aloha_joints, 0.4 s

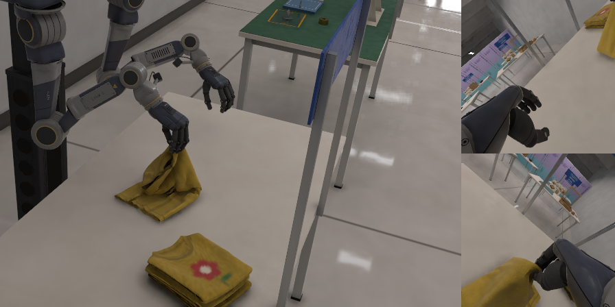R joints 13 10 -34 118 -7 -85 14, 453 -104 175, 10 -1 -99, 99 11 10, 0, tips 12 39 124, 18 54 126, 3 55 126, -13 47 121, -28 49 110. L joints 70 -6 -31 116 36 -81 -51, 408 289 127, 20 -7 -98, -94 25 -22, 44, tips 15 -17 124, 21 -76 125, 4 -76 125, -13 -77 121, -28 -79 109. Torso joints 656. Base. Camera 1116 -1482 1051, -29 82 -50, 91 39 11
[1.230, -0.108, -0.547, 2.029, 0.634, -1.406, -0.888, 0.46, 0.015, -0.017, 0.124, 0.021, -0.076, 0.125, 0.004, -0.076, 0.125, -0.013, -0.077, 0.121, -0.028, -0.079, 0.109, 0.222, 0.169, -0.590, 2.065, -0.115, -1.486, 0.242, 0.00, 0.012, 0.039, 0.124, 0.018, 0.054, 0.126, 0.003, 0.055, 0.126, -0.013, 0.047, 0.121, -0.028, 0.049, 0.110, 0.656, 0.000, 0.000, 0.000]

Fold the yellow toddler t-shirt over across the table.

[1.233, -0.084, -0.540, 2.023, 0.633, -1.420, -0.877, 0.46, 0.015, -0.017, 0.124, 0.021, -0.076, 0.125, 0.004, -0.077, 0.125, -0.013, -0.077, 0.121, -0.028, -0.079, 0.109, 0.178, 0.214, -0.609, 2.044, -0.100, -1.501, 0.291, 0.00, 0.018, 0.068, 0.109, 0.020, 0.034, 0.118, 0.004, 0.043, 0.121, -0.013, 0.047, 0.122, -0.028, 0.050, 0.110, 0.656, 0.000, 0.000, 0.000]
